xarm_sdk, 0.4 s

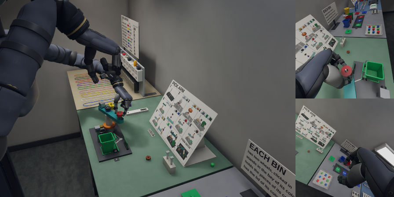R 421 -301 557, 0 0 -100, 98 19 0, 23, tips 14 21 124, 15 74 125, 6 43 74, -10 40 66, -21 39 59. L 476 133 178, -26 -29 -92, -75 67 0, 18, tips 16 -23 124, 15 -68 125, 7 -45 63, -10 -43 56, -22 -42 51. Base. Camera 426 -872 788, 17 87 -47, 98 -18 1
right.set_servo_cartesian([420.9, -300.8, 556.5, 180.0, -0.1, 101.1])
right.set_gripper_position(202)
right.move_thumb(14.5, 20.7, 124.1)
right.move_index(14.8, 73.6, 125.1)
right.move_middle(6.4, 43.3, 74.0)
right.move_ring(-9.8, 39.9, 65.7)
right.move_little(-21.1, 38.7, 59.3)
left.set_servo_cartesian([476.0, 133.1, 178.3, 179.9, -22.8, -131.7])
left.set_gripper_position(162)
left.move_thumb(16.3, -23.3, 124.3)
left.move_index(14.9, -68.4, 125.4)
left.move_middle(6.8, -44.9, 62.9)
left.move_ring(-10.3, -43.1, 56.2)
left.move_little(-22.2, -41.8, 51.4)
base.move(0.0, 0.0, 0.0)

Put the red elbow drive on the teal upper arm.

right.set_servo_cartesian([420.4, -300.6, 556.8, 180.0, -0.1, 101.1])
right.set_gripper_position(205)
right.move_thumb(14.6, 20.6, 124.2)
right.move_index(14.8, 73.3, 125.1)
right.move_middle(6.3, 43.7, 73.4)
right.move_ring(-9.9, 40.0, 65.7)
right.move_little(-20.8, 38.6, 59.2)
left.set_servo_cartesian([476.0, 133.0, 172.3, 179.9, -22.8, -131.7])
left.set_gripper_position(33)
left.move_thumb(16.2, -31.1, 122.4)
left.move_index(15.7, -59.3, 123.4)
left.move_middle(6.9, -44.9, 62.9)
left.move_ring(-10.7, -42.6, 55.7)
left.move_little(-21.9, -41.7, 51.7)
base.move(0.2, 0.0, 0.0)
